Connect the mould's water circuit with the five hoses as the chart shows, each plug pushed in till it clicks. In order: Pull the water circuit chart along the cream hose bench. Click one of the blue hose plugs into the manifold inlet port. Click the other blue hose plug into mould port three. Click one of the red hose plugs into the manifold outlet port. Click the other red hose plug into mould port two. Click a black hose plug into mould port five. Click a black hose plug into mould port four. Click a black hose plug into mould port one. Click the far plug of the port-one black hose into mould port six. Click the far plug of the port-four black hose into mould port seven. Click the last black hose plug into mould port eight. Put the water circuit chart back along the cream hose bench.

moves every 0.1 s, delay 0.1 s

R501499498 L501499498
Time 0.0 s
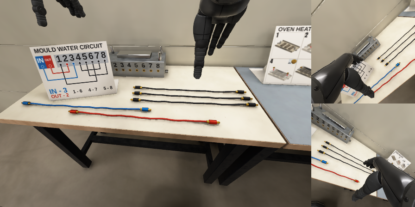C544 R518533317502600499528500596096t515488623i521606624m504606625r487607622l472604602e580517271 L436513341499600499472499404096t515512623i521394624m504394625r487393622l472396602e385500264 E517536

hold
Li501500500r500511501l500502501
L501498499i502500500m501500500r500542494l502524507
Lm502500500r502564467l506554496
Li502500500r503551448l507561468
Lr502524456l504538454
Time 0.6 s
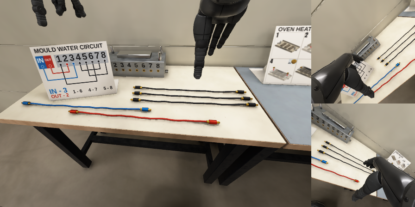C544 R518533317502600499528500596096t515488623i521606624m504606625r487607622l472604602e580517271 L436512341499600499472499404096t515512623i523395624m505394625r488449603l476437606e385500264 E517536

Lr501504479l502512463
Ll500500483
Lr500499495l501500494
R500497499 L500496498
R500491498e499490496 L500491497r500500498e499493497
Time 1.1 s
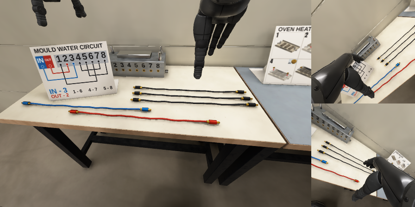C544 R518533317502600499528500596096t515488623i521606624m504606625r487607622l472604602e580517271 L436512341499600499472499404096t515512623i524395624m506394625r490460568l479461560e385500264 E517536

R500483497501500500500e499480492 L500483496501500500500r500500499e499484495
R501476496e500473489 L501477496e500476494
R501473496e498472490 L501473496e502474496
R501471498e497471490 L501471498e504473497
R501474500e497473492 L501473499e503474497
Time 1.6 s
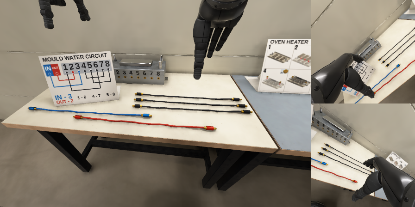C542 R519532321502600500528500596096t515488623i521606624m504606625r487607622l472604602e581517272 L437512345499600500472500404096t515512623i524395624m506394625r490460566l479461559e387501267 E517536

R501477500e498476493 L501477500e501476497
R501479500e498477494 L501478500e500476497
R501478499e498476494 L501478500e500476498
R501477499e499476494 L501477499e500476498
R502477499e499476495 L501477499e500476498
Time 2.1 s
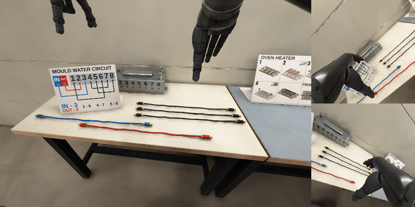C539 R521534327502600500528500596096t515488623i521606624m504606625r487607622l472604602e582517274 L439513350499600500472499404096t515512623i524395624m506394625r490460566l479461559e390501271 E517536

R502478500e499476496 L502477500e500476498
R501477500e498475496 L502476500e501475499
R501477500e498475496 L501477500e501476499
R501478500e499477497 L501478500e500477499
R502479500e499477497 L501479500e500478500
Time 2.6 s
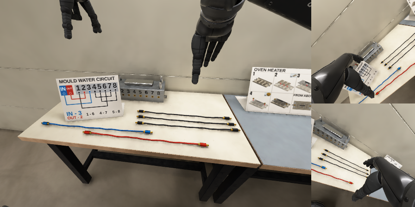C538 R522535331502600500528500596096t515488623i521606624m504606625r487607622l472604602e583517275 L440515355499600500472500404096t515512623i524395624m506394625r490460566l479461559e392501274 E517536

R501480500e499477498 L502479500500500500500e500478500
R501485499e501480499 L502484500e498480500
R501491499e501487500 L501490499e497488500
L501497499
R501499499499500500500
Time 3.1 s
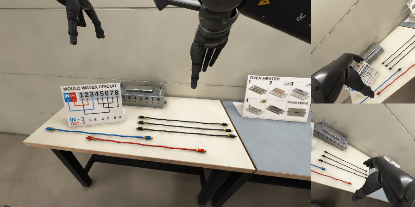C537 R523538333502600500528500596096t515488623i521606624m504606625r487607622l472604602e583517276 L441518357499600500472499404096t515512623i524395624m506394625r490460566l479461559e392501276 E517536

hold
hold
hold
E498502
E482517
E457541
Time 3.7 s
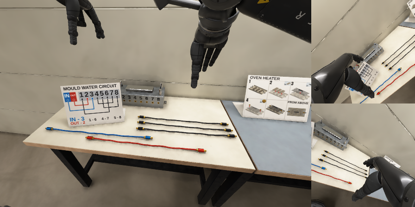C537 R522538333502600499528501596096t515488623i521606624m504606625r487607622l472604602e583517276 L441518357499600500472499404096t515512623i524395624m506394625r490460566l479461559e392501276 E517536

E436560
E435561
E455543
hold
hold
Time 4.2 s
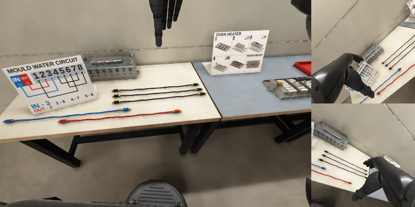C551 R494532339502600499502501600096t515488623i521606624m504606625r487607622l472604602e567511300 L409512341499600499498499400096t515512623i524395624m506394625r490460566l479461559e382495250 E502550

hold
hold
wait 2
B501501501
B505504504
B513509511
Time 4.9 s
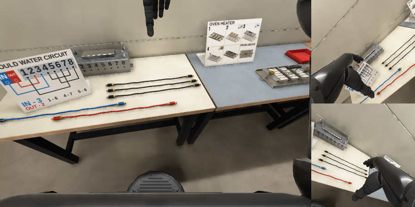C553 R490531339502600499499501600096t515488623i521606624m504606625r487607622l472604602e565510303 L405511339499600499501499400096t515512623i524395624m506394625r490460566l479461559e381495247 E500552

B522516520
R498501504500500500500 B531523528
B538528533
B545533538
B549537543
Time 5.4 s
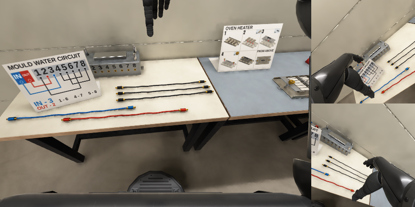C553 R490531340502600500499500600096t515488623i521606624m504606625r487607622l472604602e564511304 L405511339499600500501500400096t515512623i524395624m506394625r490460566l479461559e381495249 E500552

B552540547
B554542549
B555542549
B554541548
B551539546
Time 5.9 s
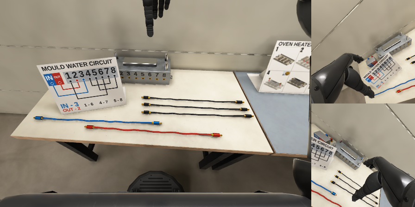C553 R490532339502600500499500600096t515488623i521606624m504606625r487607622l472604602e565510302 L405511339499600499501499400096t515512623i524395624m506394625r490460566l479461559e381495247 E500552

B547536542
B542532537
B536527532
R503498497 B529521525
B520514517
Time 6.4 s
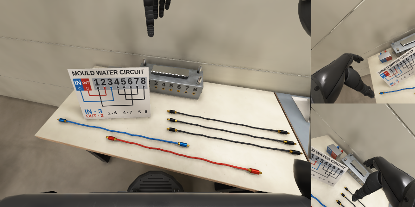C553 R491532339502600500499500600096t515488623i521606624m504606625r487607622l472604602e566510301 L406511338499600499501499400096t515512623i524395624m506394625r490460566l479461559e382494246 E500552

B511508510
hold
hold
hold
hold
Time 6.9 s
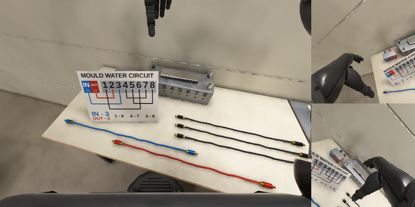C553 R491531339502600500499500600096t515488623i521606624m504606625r487607622l472604602e566510302 L406511338499600499501499400096t515512623i524395624m506394625r490460566l479461559e382494246 E500552

hold
hold
hold
hold
hold
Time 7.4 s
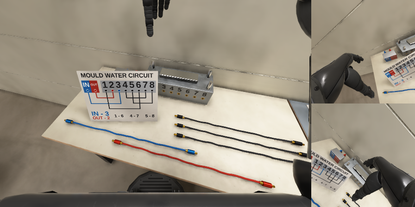C553 R490532339502600500499500600096t515488623i521606624m504606625r487607622l472604602e565510302 L405511339499600499501499400096t515512623i524395624m506394625r490460566l479461559e382495247 E500552

hold
R496504502499500502500t500502501i500498501m500498500r500498500l500499501e497497499 L501499499
R489509508497501504500t500507502i500496501r500494500l500496502e494497500
R481517514494502507500t500502501i500498501r500498500l500499501e488505505
R474524519492502510500t500505500i500495500m500494500r500495500l500496502
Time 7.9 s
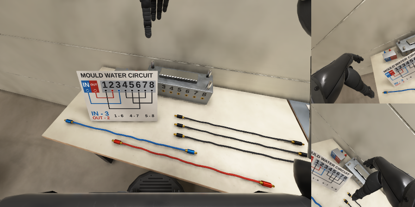C553 R488533341500600498500502600096t515490624i521603625m504605625r488604622l472603603e564510302 L405511339499600499501499400096t515512623i524395624m506394625r490460566l479461559e381495247 E500552

R469530522490502511500t500504500i500494500m500489500r500495500l500494503
R467531525490502512500t500508500i500492500m500488500r500493500
R466531524490503513500t500510500i500490500m500489500r500490500l501494503
R466532524490503513500t500507499i500493500m500494500r500488500l501493503
R466532523490503513500t500506499i500490500m500495500r500488500l500492502
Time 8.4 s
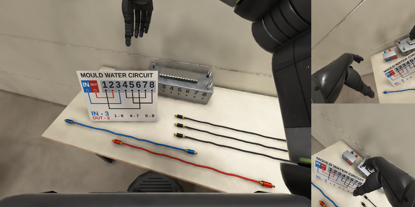C553 R472547351481596481502519598077t515501626i521593625m504592625r488595622l472595607e554520309 L405511339499600499501499400096t515512623i524395624m506394625r490460566l479461559e382494247 E500552

R467533522490503512500t500509500m500495500r500495500l500489501
R473535518491503511500t500510500m500495500r500495500l500495500e478522505
R480536514493502510500t500504500i500495500m500495500r500495500l500496500e488517503
R490537508494502509500t500503500m500495500e499518504
R497537503495501507500t500504500m500499500
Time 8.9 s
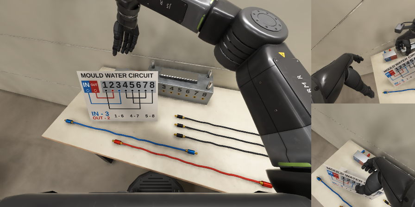C553 R456565361462586467500536593056t515512625i521583625m504584625r488582622l473584609e542533312 L405512339499600499501499400096t515512623i524395624m506394625r490460566l479461559e382495247 E500552

R502529500497501505500t501519497i500491499m500496499
R502519499499501503500t500501500i500499500m500499500
R501509499m500498500
hold
R500499499500500500500
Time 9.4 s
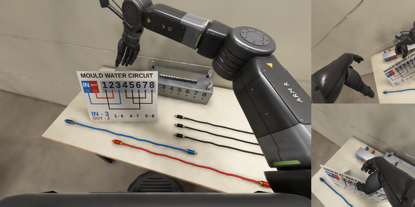C553 R454578362455581463499541591046t515518624i521578625m504580625r488580622l472582609e544541314 L405512339499600499501499400096t515512623i524395624m506394625r490460566l479461559e381495247 E500552

Rt500499500
hold
hold
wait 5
R502498497
R503497497
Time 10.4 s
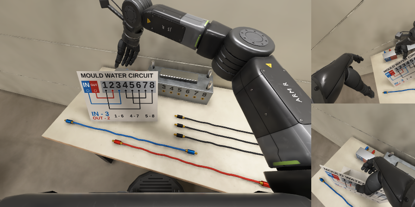C553 R454578363455581463499541591050t515514625i521579625m504579625r488580622l472582609e544541314 L405512339499600499501499400096t515512623i524395624m506394625r490460566l479461559e382495247 E500552

hold
hold
hold
R498507495t500503500i500497500m500497500r500497500l500497500
R495514492t500505500m500499500r500494500l500494500
R493520489t501519497i500490499m500495499l500494500
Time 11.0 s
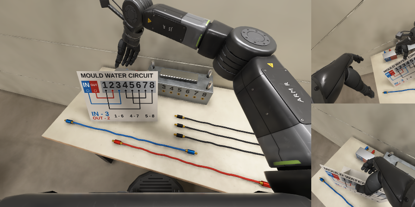C553 R454579362455581463499541591049t515515625i521578625m504579625r488579622l472582609e545541314 L405512339499600499501499400096t515512623i524395624m506394625r490460566l479461559e382495247 E500552

R494520488t500503500i500496500m500496500l500497500
R495519489t500503500i500495500m500491500r500495500l500495500
R497516491t499500501i500497501m500496501r500495500l500495500
R498509494499500500500i500496500m500496500r500495500l500495500
R499504496t500503500i500496500m500496500r500496500l500496500
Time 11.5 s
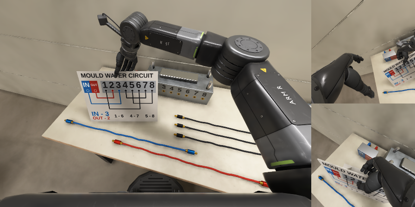C553 R451589357455581463499541591031t515524624i521570625m504570625r488571622l472573609e545546314 L405512339499600499501499400096t515512623i524395624m506394625r490460566l479461559e382495247 E500552

R500501498500500500500t501508498i500495499m500496499
Rt500501500i500498500m500498500
Rt500506499i500496499m500499500
Rt501514496i500492498m500496499
Rt500498500i500501500m500499500
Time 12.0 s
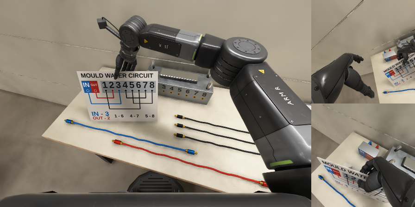C553 R450590356455581462499542591021t515529624i521565625m504567625r488567622l472569609e545546314 L405512339499600499501499400096t515512623i524395624m506394625r490460566l479461559e382495247 E500552

Rt500498502i500499501m500496501r500495500l500495500
Rt499496503i500500502m500497501
Rt500501501m500496500r500495500l500495500
Rt500504500i500495500m500494500r500495500l500494500
Rt500505500i500493500r500495500l500495500
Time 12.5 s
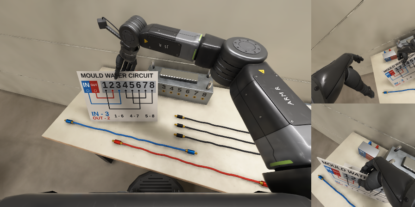C553 R450590356455581463499542591013t515533625i521561626m504562625r488562622l472564609e545546314 L405512339499600499501499400096t515512623i524395624m506394625r490460566l479461559e382495247 E500552

Ri500493500m500495500r500494500l501494500
Rt500504500i500493500m500494500r500494500l501494500
Rt500505500i500497499m500494500r500494500l500494500
Rt500505500m500495500
Rt500508497i499492497m500498498r500493500l500494500
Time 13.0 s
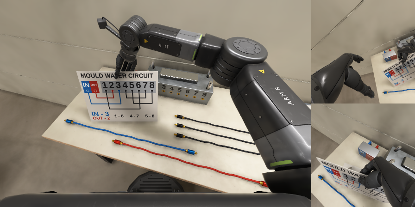C553 R451590356455581463499542591001t515538625i521554627m504554626r488554622l472555609e545546314 L405512339499600499501499400096t515512623i524395624m506394625r490460566l479461559e382495247 E500552

Rt503525488i499486494m500495496
Rt505539477i498479490m501492494r501494497
Rt506543474i498479489m501492495r501493496
Rt506543475i497478489m501492497l501497499
R502497499i497476487m500491496
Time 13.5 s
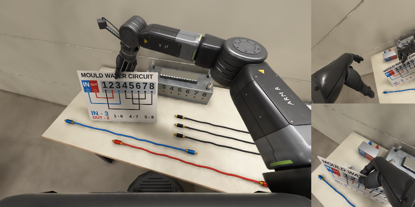C553 R450590356455581462499542591000t516539624i521551626m505551624r487550622l472550610e545546314 L405512339499600499501499400096t515512623i524395624m506394625r490460566l479461559e382495247 E500552

R502495499t506541476i497475487r502493497
R501492498
R501489497
R501484495
R502481494
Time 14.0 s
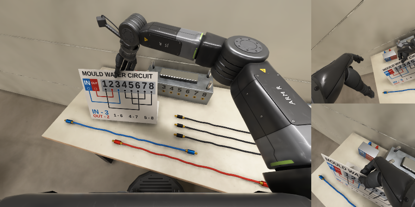C553 R451588356455581463499541591000t516540624i521552626m505551624r487549622l473547609e545545314 L405512339499600499501499400096t515512623i524395624m506394625r490460566l479461559e382495247 E500552

R502482494
R502486495
R502491497
R501495499
hold
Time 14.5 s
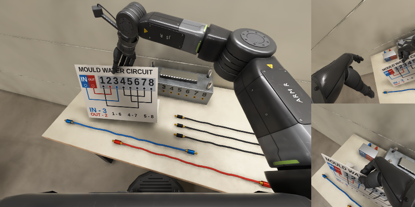C553 R451581354455581463499541591000t516540624i521552626m505551624r487549622l473547609e546541314 L405512339499600499501499400096t515512623i524395624m506394625r490460566l479461559e382495247 E500552

hold
hold
R509498497t504541476m500492497
R519498495499501500500
R533497492499502500500
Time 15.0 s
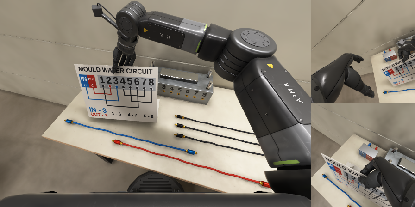C553 R451581354455581463499541591000t516540624i521552626m505551624r487549622l473547609e547541314 L405512339499600499501499400096t515512623i524395624m506394625r490460566l479461559e382495247 E500552

R543497489500502500500
R551497487500502500500
R554498486499502500500
R553498486499503500500r502493496
R552498486499503500500
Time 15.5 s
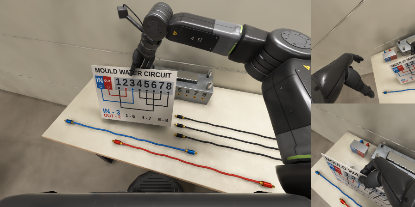C553 R472581349453581465503541591000t516540624i521552626m505551625r487549622l473547609e568541312 L405511339499600499501499400096t515512623i524395624m506394625r490460566l479461559e381495247 E500552

R552497486499502500500
R554497486499502500500m500493496r501495497
R554498486499502500500
R555498486499503500500e544502472
R556498486499504500500e543500468
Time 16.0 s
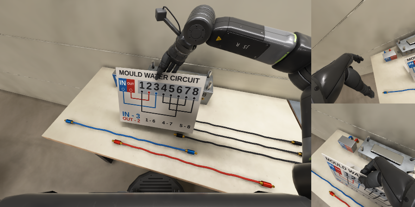C553 R498580343451581467507542591000t516540624i521552626m504551625r488549621l473547609e593543302 L405512339499600499501499400096t515512623i524395624m506394625r490460566l479461559e381495247 E500552

R557498486499504500500
R558498485500504499500
R559498485500505499500
R558498485499505500500
R559498486499505500500
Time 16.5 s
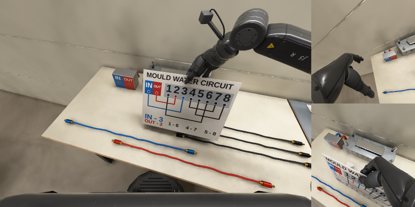C553 R527580336449581471514541590000t516540624i521552626m504551625r488549621l473547609e614544283 L405511339499600499501499400096t515512623i524395624m506394625r490460566l479461559e381495247 E500552

R559499486499505500500
R558499486500505500500
R557499486500505500500
R558499486499505499500
R557498486499505500500
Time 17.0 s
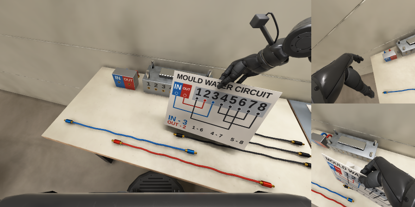C553 R556580330446581476522542588000t516540624i521552626m504551625r488549621l473547609e627548259 L405511339499600499501499400096t515512623i524395624m506394625r490460566l479461559e381495247 E500552

R557498487500505500500
R557499486500505500500
R557500486499505499500
R557500487499505499500
R556499489499505500500
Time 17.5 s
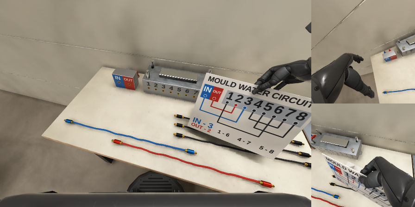C553 R585580323444581480530542586000t516540624i521552626m504551625r488549621l473547609e631550238 L405511339499600499501499400096t515512623i524395624m506394625r490460566l479461559e381495247 E500552

R553499495500504500500
R550499502500503500500
R546500512500503500500
R541500521499503499500
R537500527499502499500
